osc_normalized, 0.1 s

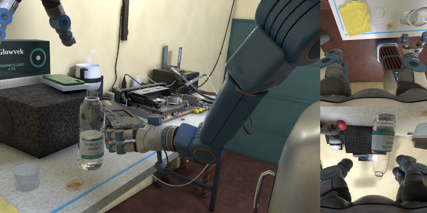R 538 28 114, 98 5 -18, -5 100 0, 85, tips 0 -54 117, 15 53 118, -15 53 118. L 561 262 350, 0 0 -100, 0 -100 0, 115, tips 0 72 116, 15 -71 117, -15 -71 117. Camera 135 541 377, 50 -82 -27, -84 -54 8

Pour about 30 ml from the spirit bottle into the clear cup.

[0.000, 0.000, 0.000, 0.000, 0.000, 0.000, -0.56, 0.000, 0.000, 0.000, 0.000, 0.000, 0.000, 0.000, 0.000, 0.000, 0.000, 0.000, 0.000, 0.000, 0.000, 0.000, -1.00, 0.000, 0.000, 0.000, 0.000, 0.000, 0.000, 0.000, 0.000, 0.000]
